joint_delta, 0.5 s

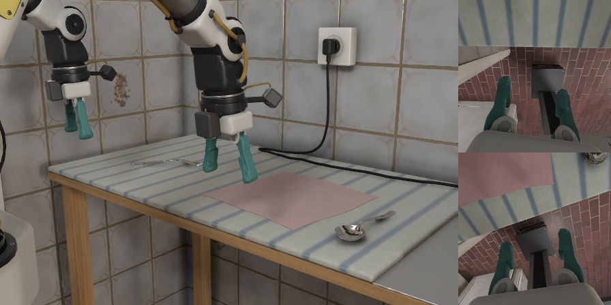R joints -7 20 -5 107 1 47 6, 475 -165 105, 9 -2 -100, -8 -100 1, 72. L joints -1 12 -3 113 3 51 -18, 437 187 127, 5 -3 -100, -24 -97 1, 72. Torso joints 622. Camera -86 -669 320, 72 65 -24, 67 -75 -1

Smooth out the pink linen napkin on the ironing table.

R471715496223500503579500 L610557479404534527252500
